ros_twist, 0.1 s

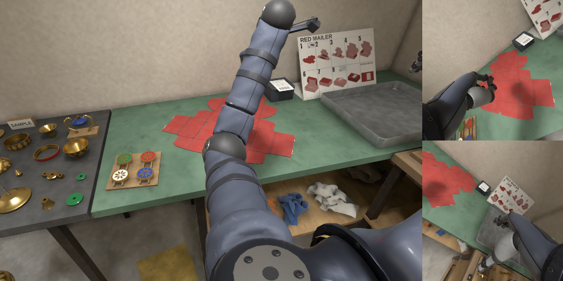R 464 -398 1164, 0 0 -100, 100 0 0, 96, tips 15 -12 123, 21 106 124, 4 106 125, -13 107 122, -28 104 102. L 634 13 1132, 0 0 -100, -100 0 0, 0, tips 32 -79 94, 28 -108 124, 5 -40 64, -10 -38 60, -22 -37 56. Base. Camera 11 282 1444, 77 -14 -62, -22 -98 -4

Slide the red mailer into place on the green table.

right_twist: {linear: {x: 0.000, y: 0.000, z: 0.000}, angular: {x: 0.00, y: 0.00, z: 0.00}}
right_gripper: {position: 0.091}
right_thumb: {thumb_x: 0.310, thumb_y: 0.240, thumb_z: -0.020}
right_index: {index_x: 0.010, index_y: 0.080, index_z: -0.040}
right_middle: {middle_x: 0.000, middle_y: 0.100, middle_z: -0.020}
right_ring: {ring_x: 0.000, ring_y: 0.050, ring_z: -0.010}
right_little: {little_x: 0.000, little_y: 0.010, little_z: -0.010}
left_twist: {linear: {x: 0.000, y: 0.000, z: 0.000}, angular: {x: 0.00, y: 0.00, z: 0.00}}
left_gripper: {position: 0.000}
left_thumb: {thumb_x: -0.006, thumb_y: 0.011, thumb_z: -0.006}
left_index: {index_x: 0.000, index_y: 0.000, index_z: 0.000}
left_middle: {middle_x: 0.000, middle_y: 0.000, middle_z: 0.000}
left_ring: {ring_x: 0.001, ring_y: 0.001, ring_z: -0.009}
left_little: {little_x: 0.000, little_y: 0.000, little_z: 0.000}
cmd_vel: {linear: {x: 0.000, y: 0.000}, angular: {z: 0.00}}
